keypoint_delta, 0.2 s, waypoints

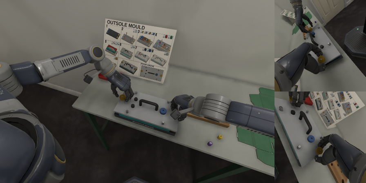R 179 530 312, 1 100 -1, -24 1 97, 38, tips 15 21 124, 23 73 125, 6 73 125, -10 41 65, -21 40 59. L -74 529 405, -1 100 0, -93 -1 36, 38, tips 15 -20 124, 24 -73 125, 7 -73 125, -10 -40 66, -22 -40 59. Base. Camera 605, 0 77 64, 100 0 0

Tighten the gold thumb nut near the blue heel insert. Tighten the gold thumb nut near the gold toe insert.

R502499500510501511485500491t500500500i500500500m500500500r500500500l501499500 L499500499494500486511499516t500500500i500500500m500500500r500500500l501500500 B500500500
